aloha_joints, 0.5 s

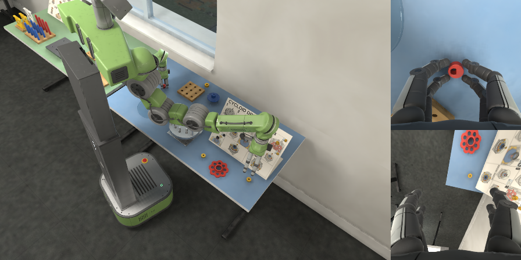R joints 57 26 63 27 113 156 27, 371 -648 345, 0 0 -100, 87 49 0, 126, tips 18 -74 147, 18 74 147, -18 74 147, -18 -74 147. L joints 17 -7 29 68 145 110 18, 448 306 19, 0 0 -100, 33 94 0, 22, tips 18 19 147, 18 -19 147, -18 -19 147, -18 21 146. Torso joints 758. Base. Camera -302 -1072 1462, 38 50 -78, 82 -57 4
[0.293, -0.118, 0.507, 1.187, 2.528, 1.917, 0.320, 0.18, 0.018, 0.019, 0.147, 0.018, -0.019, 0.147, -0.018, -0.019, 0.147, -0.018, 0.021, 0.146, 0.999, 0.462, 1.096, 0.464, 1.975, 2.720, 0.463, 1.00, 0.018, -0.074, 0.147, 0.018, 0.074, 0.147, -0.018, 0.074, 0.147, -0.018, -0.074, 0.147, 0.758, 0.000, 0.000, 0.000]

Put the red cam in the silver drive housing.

[0.293, -0.118, 0.507, 1.187, 2.528, 1.917, 0.320, 0.08, 0.018, 0.013, 0.146, 0.018, -0.011, 0.145, -0.018, -0.011, 0.145, -0.018, 0.014, 0.145, 0.999, 0.462, 1.096, 0.464, 1.975, 2.720, 0.462, 1.00, 0.018, -0.074, 0.147, 0.018, 0.074, 0.147, -0.018, 0.074, 0.147, -0.018, -0.074, 0.147, 0.758, 0.000, 0.000, 0.000]
